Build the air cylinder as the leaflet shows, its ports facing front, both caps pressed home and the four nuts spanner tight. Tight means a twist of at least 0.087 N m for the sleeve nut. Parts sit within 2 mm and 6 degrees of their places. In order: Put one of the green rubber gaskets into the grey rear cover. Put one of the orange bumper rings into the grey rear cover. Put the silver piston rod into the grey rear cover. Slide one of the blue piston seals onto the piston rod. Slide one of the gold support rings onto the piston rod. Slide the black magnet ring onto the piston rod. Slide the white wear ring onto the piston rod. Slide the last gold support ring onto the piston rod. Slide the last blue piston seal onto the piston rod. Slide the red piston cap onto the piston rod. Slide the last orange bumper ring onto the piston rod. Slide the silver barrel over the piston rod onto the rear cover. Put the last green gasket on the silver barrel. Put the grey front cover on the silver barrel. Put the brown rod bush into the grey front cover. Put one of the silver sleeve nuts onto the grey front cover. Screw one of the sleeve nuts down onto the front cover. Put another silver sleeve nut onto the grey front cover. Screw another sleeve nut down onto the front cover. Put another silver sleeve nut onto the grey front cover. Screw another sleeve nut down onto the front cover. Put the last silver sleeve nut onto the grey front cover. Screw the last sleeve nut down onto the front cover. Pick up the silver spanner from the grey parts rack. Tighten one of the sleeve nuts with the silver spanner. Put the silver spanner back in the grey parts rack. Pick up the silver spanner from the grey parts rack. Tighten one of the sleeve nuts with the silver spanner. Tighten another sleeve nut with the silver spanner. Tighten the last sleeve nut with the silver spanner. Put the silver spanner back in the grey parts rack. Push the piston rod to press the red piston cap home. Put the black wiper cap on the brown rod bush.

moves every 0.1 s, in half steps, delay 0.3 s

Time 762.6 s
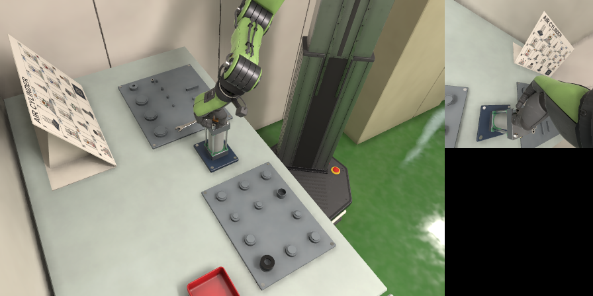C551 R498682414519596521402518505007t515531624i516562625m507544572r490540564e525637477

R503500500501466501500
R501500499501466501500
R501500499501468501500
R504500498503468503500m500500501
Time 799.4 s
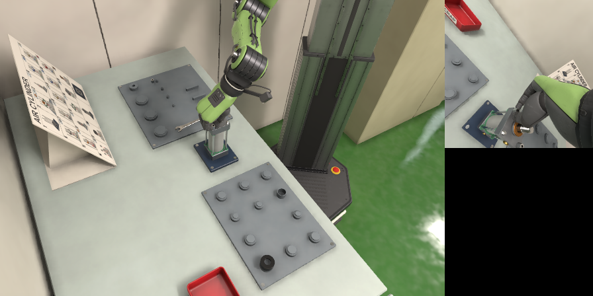C551 R498682414501595530414516451000t515537623i516559624m506543566r490541558e524638486

R499500501497534497500
R499500501499534499500
R499500501499534499500
R499500501499534499500
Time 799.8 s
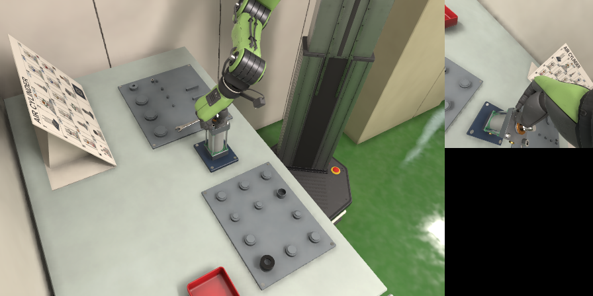C551 R498682414510596527405517473000t515538623i516559624m506544564r490543556e524638482

R499500501500534500500
R499500501501534499500
R499502501501534499500m500501499r500501500
R500500500501530501500t502507498i501495499
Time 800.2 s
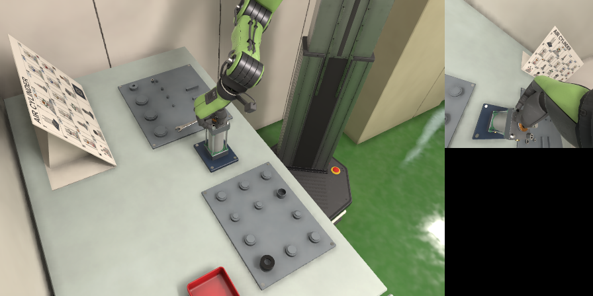C551 R498682414517596522402518497000t515538623i516558624m506544564r490543556e525637478

R500500500501522501500t501506498
R500500500501514501500t500501499i500498499m500499501r500499501
Rt500497500i500501500m500499502
R500502500500500500500t500495500i499504500r500499501
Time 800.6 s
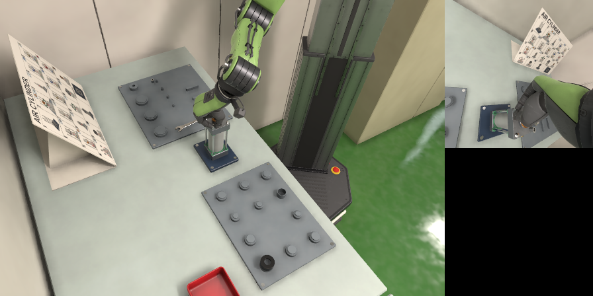C551 R498682414522596519404518519000t515540623i516555624m507545563r490543556e525637473

Rm500500502r500499501
Rt500497500r500499502
Rt500497501i500501501m499499504r500499504
Rt500497501i500502501m499499505r500499505
